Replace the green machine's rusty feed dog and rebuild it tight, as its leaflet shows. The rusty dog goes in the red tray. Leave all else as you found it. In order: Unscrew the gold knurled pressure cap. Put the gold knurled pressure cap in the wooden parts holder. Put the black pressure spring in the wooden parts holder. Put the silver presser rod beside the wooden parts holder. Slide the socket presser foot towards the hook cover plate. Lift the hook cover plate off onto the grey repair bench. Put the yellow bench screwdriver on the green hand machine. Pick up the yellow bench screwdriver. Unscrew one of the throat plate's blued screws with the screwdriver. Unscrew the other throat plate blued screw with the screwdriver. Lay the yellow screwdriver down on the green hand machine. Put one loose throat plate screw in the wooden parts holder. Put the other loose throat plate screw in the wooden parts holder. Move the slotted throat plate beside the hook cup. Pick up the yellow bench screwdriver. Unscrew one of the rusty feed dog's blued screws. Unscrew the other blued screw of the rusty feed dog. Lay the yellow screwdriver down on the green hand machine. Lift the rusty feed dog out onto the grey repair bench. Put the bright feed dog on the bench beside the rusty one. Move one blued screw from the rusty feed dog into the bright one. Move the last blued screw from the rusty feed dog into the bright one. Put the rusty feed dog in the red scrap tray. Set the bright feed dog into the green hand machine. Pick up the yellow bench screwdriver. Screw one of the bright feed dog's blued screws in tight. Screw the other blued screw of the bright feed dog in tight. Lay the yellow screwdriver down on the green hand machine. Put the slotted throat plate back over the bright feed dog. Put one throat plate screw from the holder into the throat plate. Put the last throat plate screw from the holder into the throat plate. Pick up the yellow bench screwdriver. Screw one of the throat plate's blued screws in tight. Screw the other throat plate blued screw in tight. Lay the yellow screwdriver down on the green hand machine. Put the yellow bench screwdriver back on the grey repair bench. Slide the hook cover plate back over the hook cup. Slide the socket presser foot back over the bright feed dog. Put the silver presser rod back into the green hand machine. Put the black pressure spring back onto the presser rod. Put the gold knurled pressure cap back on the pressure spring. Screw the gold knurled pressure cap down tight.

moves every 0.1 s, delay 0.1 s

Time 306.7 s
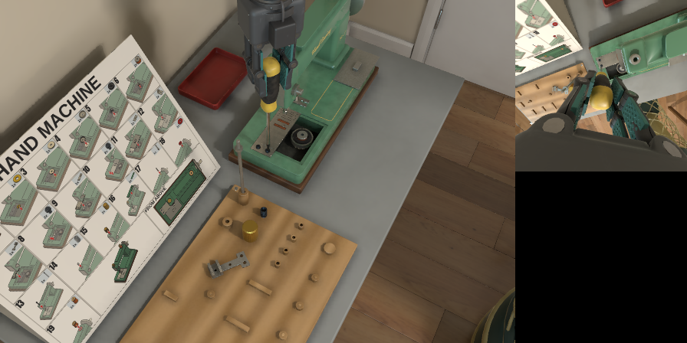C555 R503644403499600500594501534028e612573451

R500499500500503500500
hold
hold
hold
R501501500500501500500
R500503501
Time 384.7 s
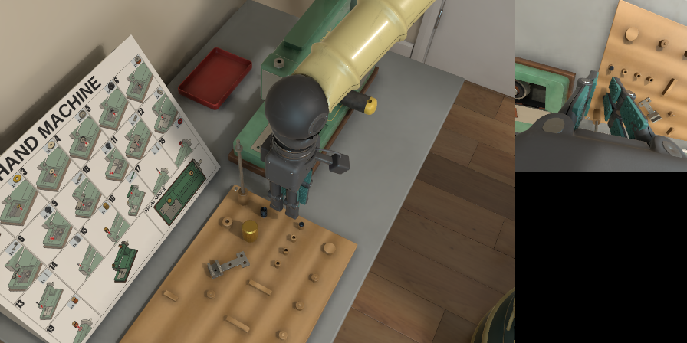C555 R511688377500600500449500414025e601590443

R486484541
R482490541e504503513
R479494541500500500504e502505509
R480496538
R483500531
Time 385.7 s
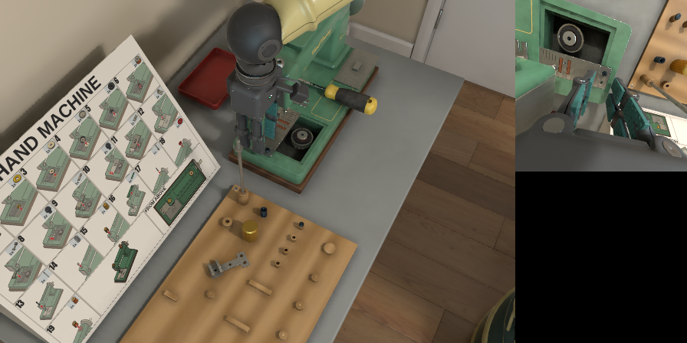C555 R498684406500600500449500414030e604595453

R500500499
hold
R500500500500500500486
R500504500
R500511500
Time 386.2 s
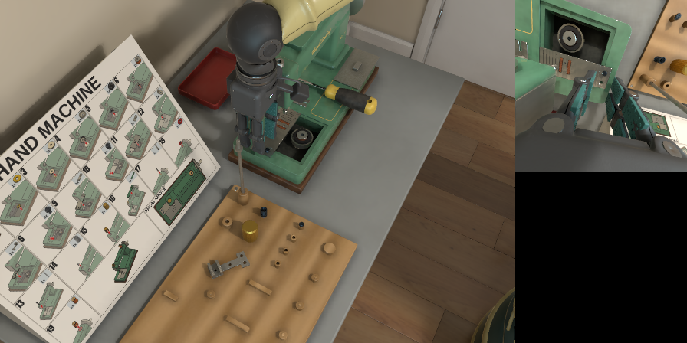C555 R498685406500600500449500414016e603595453

R500513499
R500511499
R500506500
hold
R500502500500500500484
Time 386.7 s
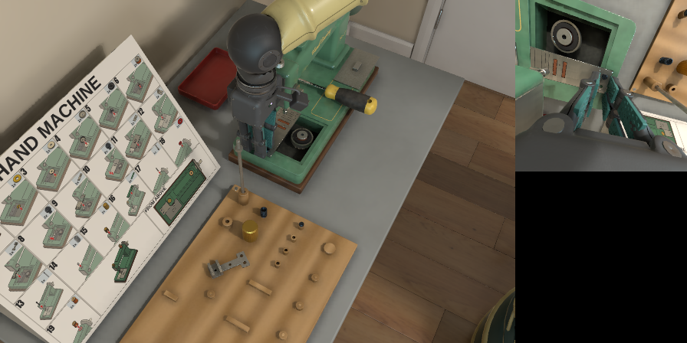C555 R498689406500600501449500414016e603597453

hold
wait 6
R500501500
R500499500
R500496500
R500494500
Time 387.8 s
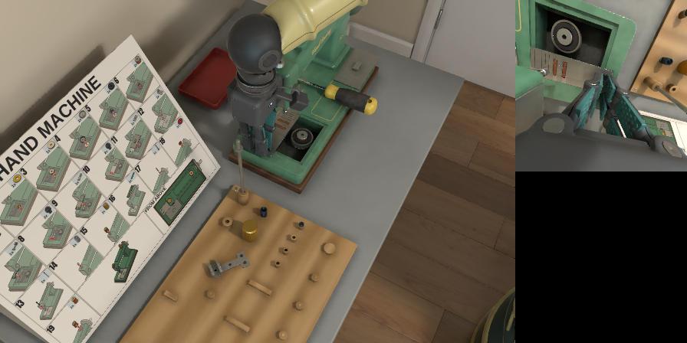C555 R498689406500600500449500414008e603597453

R500494500
hold
hold
R501500498
R506496492
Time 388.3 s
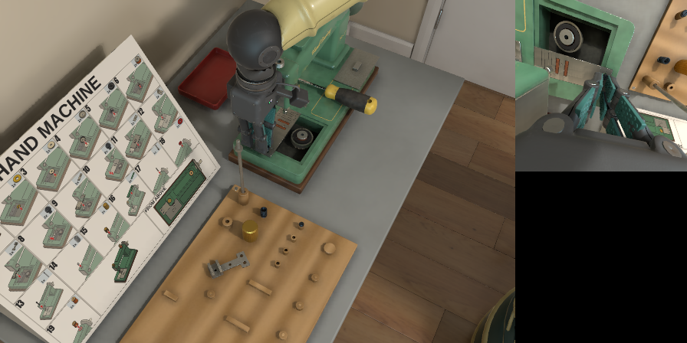C555 R498687406500600500449500414008e603596453

R511492484
R517491474
R521492465
R523496460e501484489
R522501458e498488485
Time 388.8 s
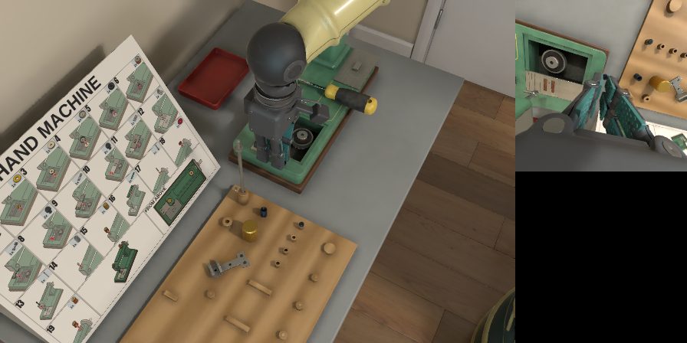C555 R507684390499600501449500414008e604589450

R513505456e493496479
R504510454e488504473
R497512457e486509470
R493513464
R494513479
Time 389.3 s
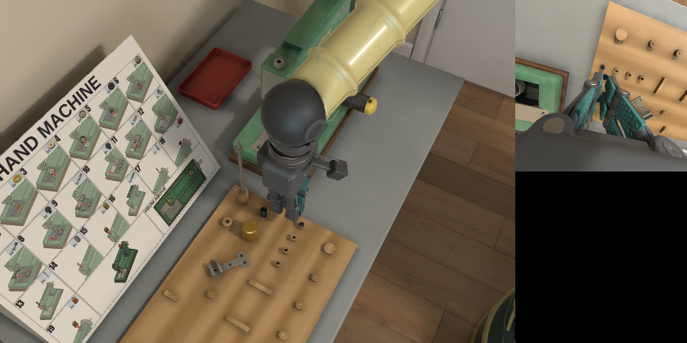C555 R509689367500600501449501414008e598591436

R498513492
R500508499
hold
R500500500
hold
hold
